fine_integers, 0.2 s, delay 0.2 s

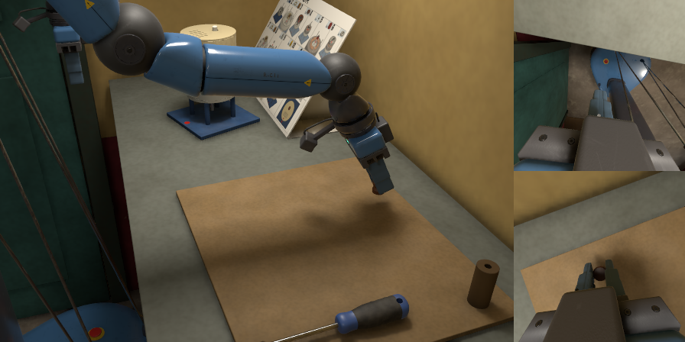R 674 -258 913, 43 -6 -90, -13 -99 0, 22. L 159 213 994, 0 0 -100, 0 -100 0, 0. Base. Camera 246 -959 1406, 23 83 -51, 96 -28 -1
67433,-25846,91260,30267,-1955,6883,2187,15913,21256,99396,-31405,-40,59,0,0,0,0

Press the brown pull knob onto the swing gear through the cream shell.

64634,-16145,97318,30698,1024,7014,1393,15900,21303,99394,-31408,-39,50,0,-3,3,3
